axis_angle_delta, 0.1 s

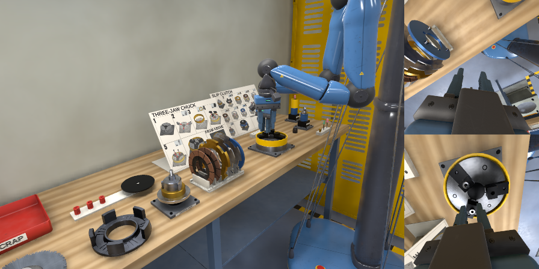R 393 -42 109, 0 0 -100, -90 44 0, 24. L 340 229 218, 1 0 -100, -93 -36 -1, 38. Base. Camera 166 1216 533, 40 -86 -33, -91 -40 -7

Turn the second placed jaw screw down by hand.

right position: 0.0 0.0 0.1; rotation: 0.00 0.00 1.00 27.5; gripper: 2.6
base: 0.0 0.0 0.0
